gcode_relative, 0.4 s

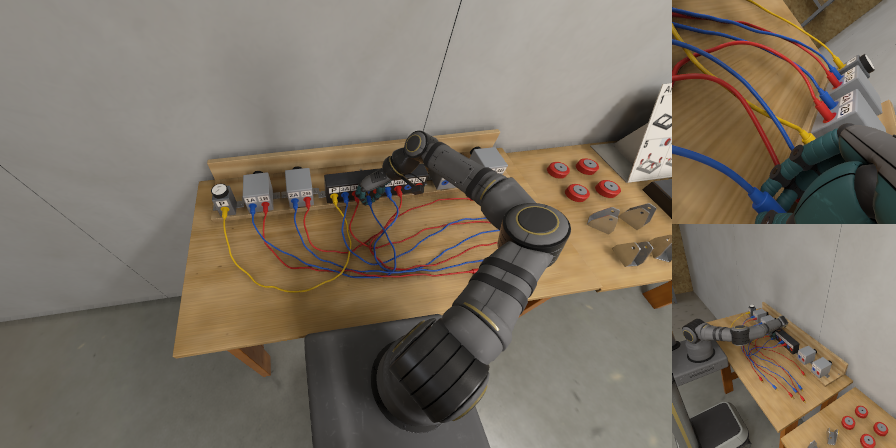R 529 -28 907, 10 0 -100, 6 100 0, 8, tips 13 29 104, 21 49 105, 6 50 105. Base. Head -9 55. Camera 11 147 1553, 57 -9 -82, -15 -99 0

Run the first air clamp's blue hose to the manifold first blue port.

G91 G1 X11.0 Y0.7 Z-0.3 A0.0 B0.0 C0.0 S0.0
